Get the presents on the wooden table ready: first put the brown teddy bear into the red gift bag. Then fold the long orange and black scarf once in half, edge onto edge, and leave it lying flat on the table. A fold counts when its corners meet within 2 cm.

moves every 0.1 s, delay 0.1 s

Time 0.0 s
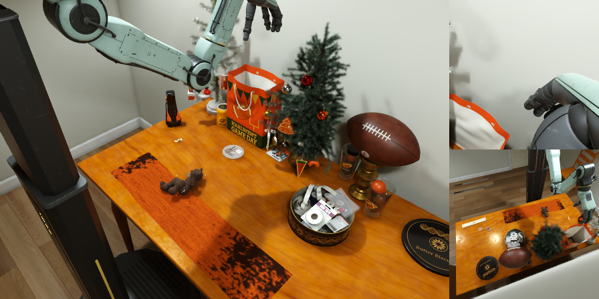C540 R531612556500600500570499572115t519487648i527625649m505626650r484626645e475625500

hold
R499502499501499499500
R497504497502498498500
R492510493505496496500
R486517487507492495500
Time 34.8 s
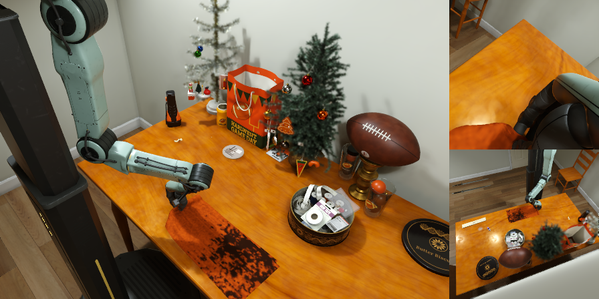C540 R457741455501600500432500573012t520542648i528573650m505573649r484573646e400664452

Rt500498500
Rt500501500m500501500r500502500
R498497503501501500500t500499500i500501500r500502500
R495494508501502500500t500499500
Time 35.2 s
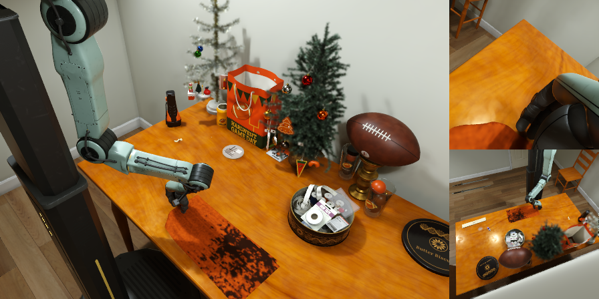C540 R457741455501600500432500573028t520532648i527580649m505579650r484580646e400664452

R494488515501503499500t500496500i500504500m500504500r500504500
R496482521502504498500t500497500
R502475526500505496500
R512469530496506495500
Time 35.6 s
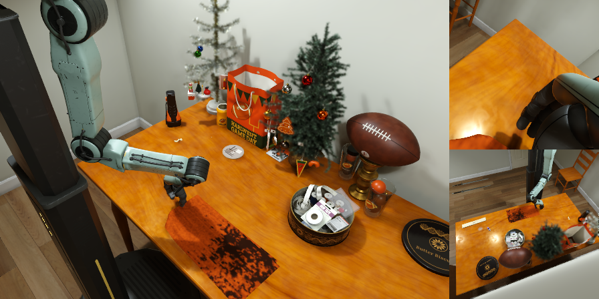C540 R455735462502600502435500576035t519529648i527583649m505583649r484584646e394663452

R524470522495506495500
R535475507496505495500
R540485488497504495500
R541496473498502495500
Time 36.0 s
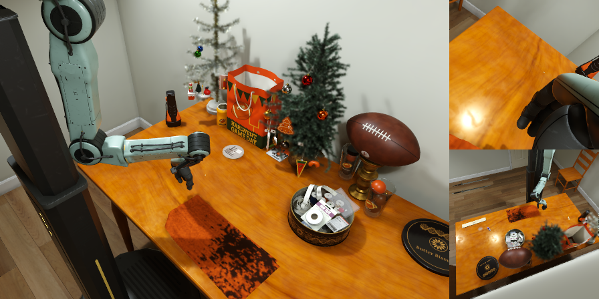C540 R465723470510599494442511581036t519529648i527584650m505584649r484584646e396663449

R540501465498501495500
R538502464497501496500
R538502464496502496500
R540502464495501496500
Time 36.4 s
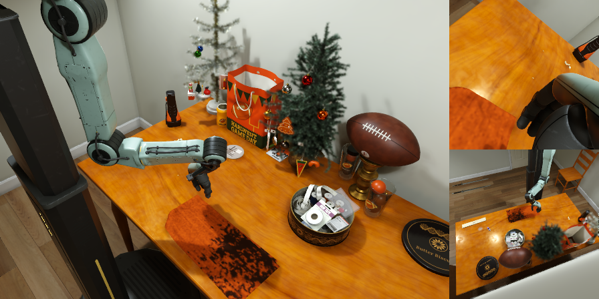C540 R483722456516598490445517582036t519529648i527584650m505584649r484584646e410665450

R540502464495501496500
R539502464496501496500
R539502464496501495500
R539501464495501495500
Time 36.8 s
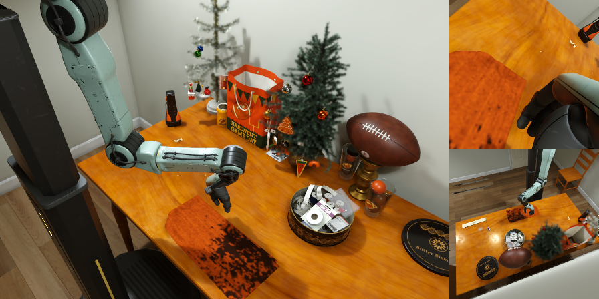C540 R501723440521597485448524582036t519529648i527584650m505584649r484584646e425664447

R538502464495502495500
R539502464495502494500
R539503465495502494500
R538505465495502494500
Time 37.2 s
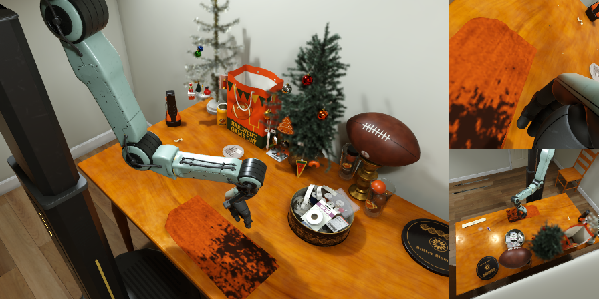C540 R518724424528594478452533581036t519529648i527584650m505584649r484584646e440660441

R536508467496501495500
R532511469497501496500
R528514473
R524516477499500498500
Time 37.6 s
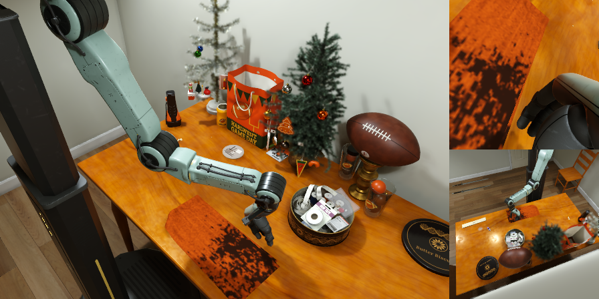C540 R534727409533590472457540581036t519529648i527584650m505584649r484584646e453655434

R521516479
R519516482499500499500
R516514485
R513512487
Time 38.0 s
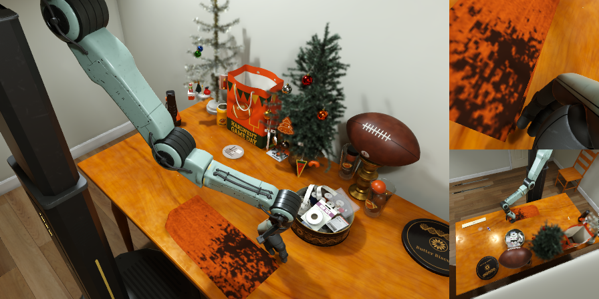C540 R544734399534589471458542580036t519529648i527584649m505584649r484584646e466646426

R510508490
R506505494
hold
R500500500
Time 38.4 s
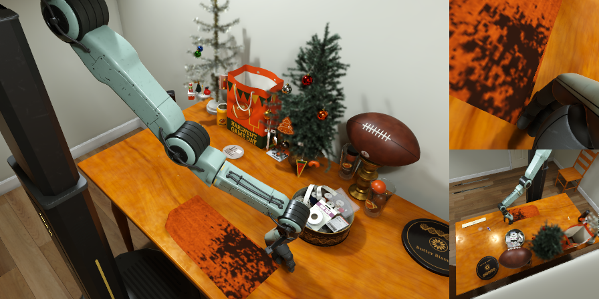C540 R549739395534589471458542580036t519529648i527584649m505584649r484584646e476637421

hold
hold
R500502500
R500504500
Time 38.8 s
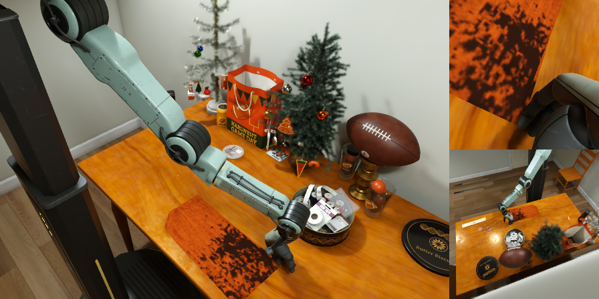C540 R549739394535589471458542580036t519529648i527584649m505584649r484584646e476637421

R500505500
R500505500
R500504500
R500504500
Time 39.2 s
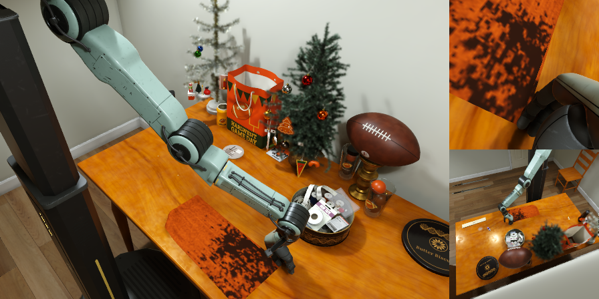C540 R549741394535589471458542580036t519529648i527584650m505584649r484584646e478635420

R499504500
R500503499
Ri500501501
Ri501502501
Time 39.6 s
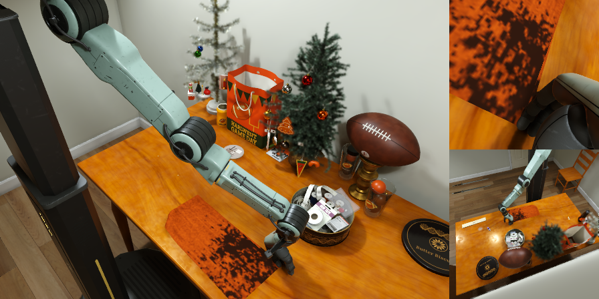C540 R549742394535589471458542580035t519529648i527582649m505584649r484584646e480633419

Ri501503501
Ri501504501
R499502500
R500502502
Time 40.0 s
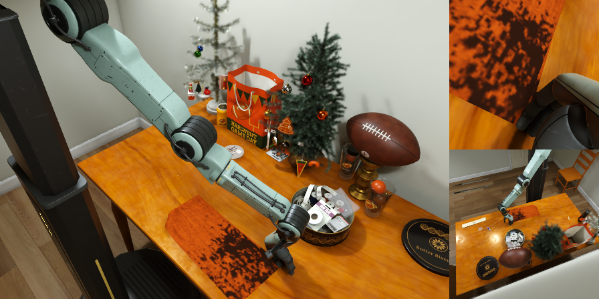C540 R549742394535589471458542580035t519529648i527582649m505584649r484584646e480632419

R501503504i500505501
R502502505
R503502506i500507502
R503502506i500507502
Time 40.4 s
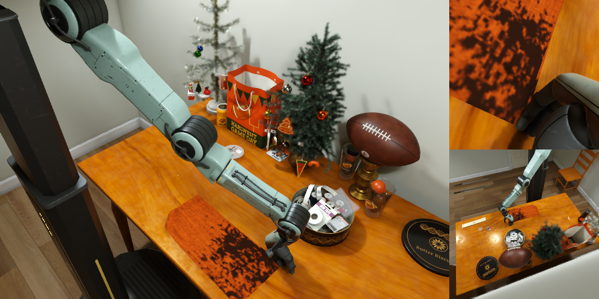C540 R550742396535589471458542580035t519529648i527581649m505584649r484584646e481632420

R502502506i500508502
hold
Ri500509501
hold
Ri500510501
hold
R498502500i499510502
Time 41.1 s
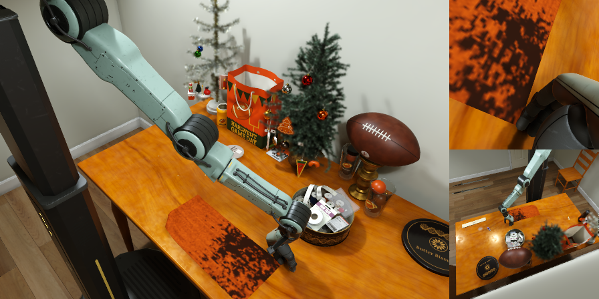C540 R551742397535589471458542580035t519529648i527582649m505584649r484584646e481632420

R497500499i499510502
R496497499i500510502
R495495500
R493494501499501501500i501505500
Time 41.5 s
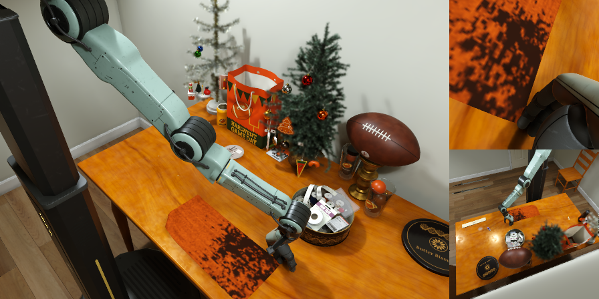C540 R550741397535589471458542580037t519529648i526585651m505584649r484584646e479635421

R490494502497502502500i500499499
R484496504496503503500i500493499
R478498505494503504500i500493499
R477503505494503505500i500495499
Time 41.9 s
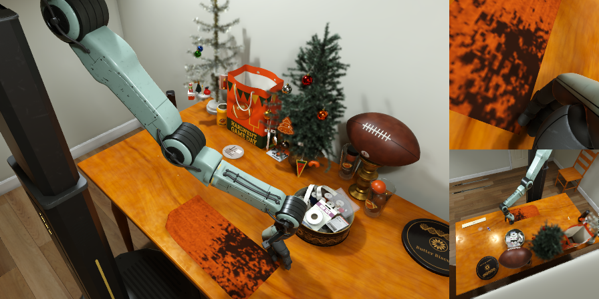C540 R545739397531589468459544580039t519528648i527589651m505584649r484584646e471643425

R480507505495503504500
R489509503497502502500i500499500
R496510501
R503506499
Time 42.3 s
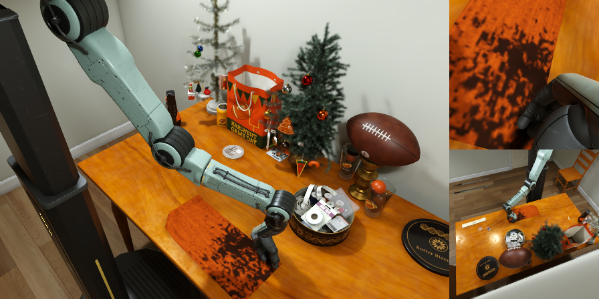C540 R537741399525588460459547578037t519528648i527584650m505584649r484584646e464648430

R505502498
R507502497
R508502497i500503501m500500501
R509501498
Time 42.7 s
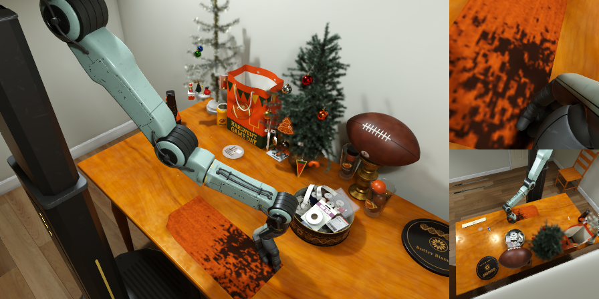C540 R539742398525588460459547578035t519528648i527581649m505583649r484584646e467646428

R508502498i501504501m500501501
R507502498
R506502498500500500500i500505500
R506502498i500505501
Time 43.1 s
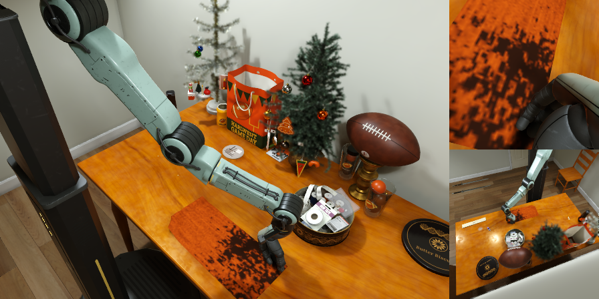C540 R542742397525588460459547578035t519528648i528582650m505583650r484584646e472642427

R506502498i500505501m500502500
hold
Ri500505501
hold
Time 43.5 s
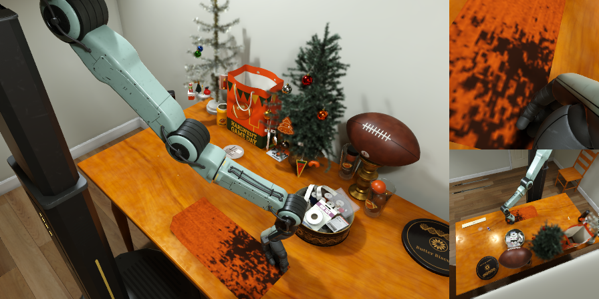C540 R544742396524588460459547578036t519528648i528583650m505584650r484584646e475639425

hold
R503502499
R506502498499500499500i500505501
R509502498498500498500i499505501
R510502498498499498500m499500500
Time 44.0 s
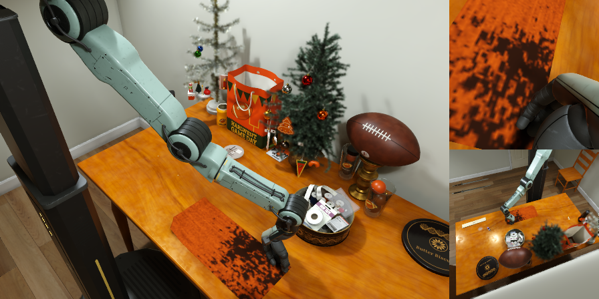C540 R545742396525588460459547578036t519528648i528583650m505584650r484584646e477638425

R509502497498499498500m500499500
R509503497498500498500i500505501
R509503497497500498500
R509502497497499498500
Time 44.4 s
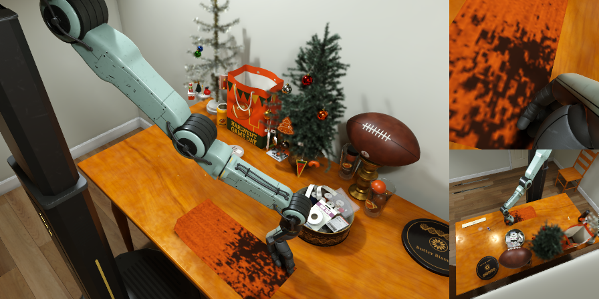C540 R549742395527586458460550577036t519528648i527583650m505584650r484584646e481633424

R508502497498499498500
R507502498498500497500
R506502498i501506501
R505502499499500498500
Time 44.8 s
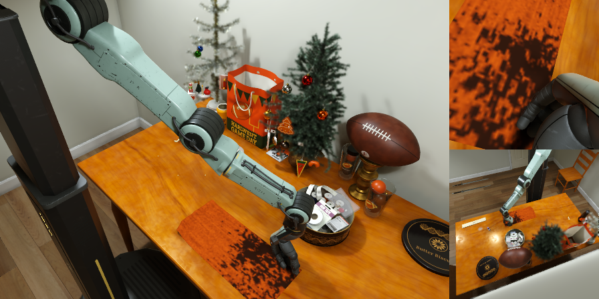C540 R553741394530584455461554575036t519528648i527583650m505584650r484584646e485630424

hold
Ri500505501
hold
hold
R502502499498500499500
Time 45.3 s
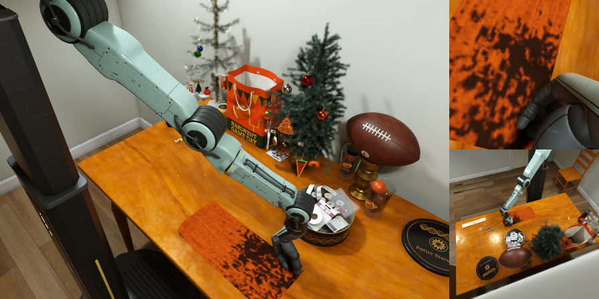C540 R554741393531583454462555574036t519528648i528584650m505583650r484584646e487627423

R505502498497500498500
R506502498496501498500
R506503498495501497500i499505501
R507503498495500497500
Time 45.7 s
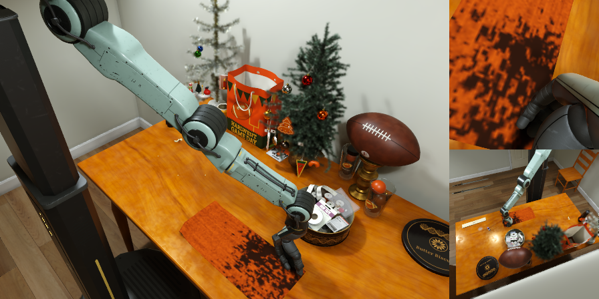C540 R556741393532581451463559572036t519528648i528584650m505583650r484584646e488626424

R506503498495500497500
R506503498495501497500i500505501
R506503498495501497500m500502500e503498504
R505503498495501498500e507493502
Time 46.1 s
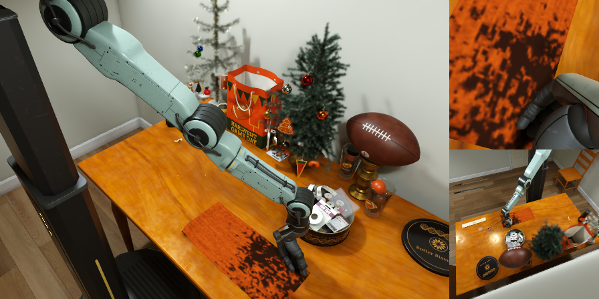C540 R559741392535576445466565568035t519528648i527584650m505582649r484584646e487627426

R504502498496501498500m499504501e505495503
Re502498502
Ri500504500m499505502
R500503500499500500500i501503500
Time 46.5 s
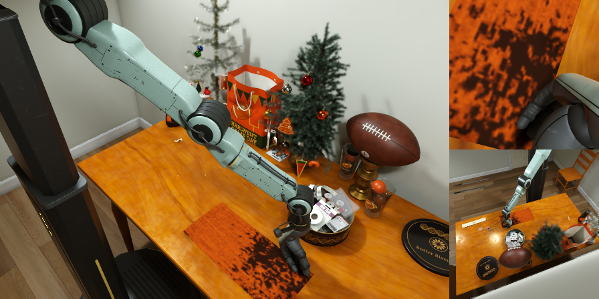C540 R561740391536572441469569566036t519528648i527585651m505582649r484584646e490624426

Rm500505502
hold
Ri500502500m500505501
Ri500501500
Rm500506501
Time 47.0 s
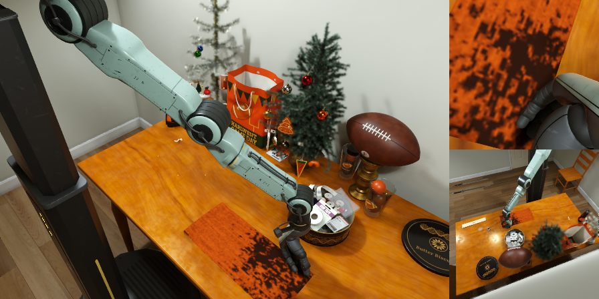C540 R561740391537572441469569565036t519528648i528585650m505582650r484584646e490625426

R500501499e493510503
R500498499i499500500e483522506
R500495500i500499500e480524507
R499490500t500498500i500501500m499507501r500502500e481521507
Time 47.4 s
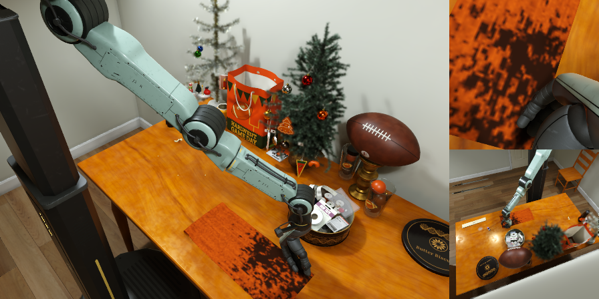C540 R561739391536573441468569565038t519528648i527586650m505586650r484584646e487629427

R498484501i500501500m500502500
R497481503500501500500m500498499
R496479504t500497500i500502500m500498499r500503500
R494474507501501501500t500494500i500505500m500503499r500506500
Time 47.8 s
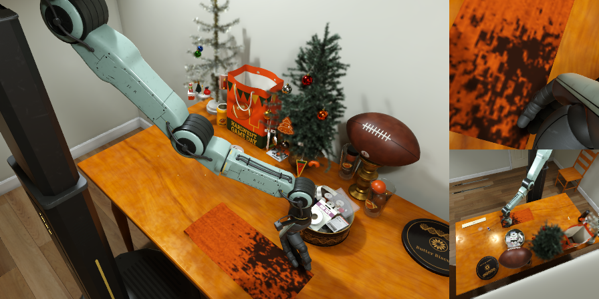C540 R561732392536573441469569566041t519527648i527586650m505588650r484586646e478638430

R492471511503501502500t500491500i500508500m500507500r500508500
R491468513503501502500t500498500i500501500m500501500r500501500
R488462514503502503500t500498500i500502500m500501500r500502500
R487457516504502503500t500499500m500501500
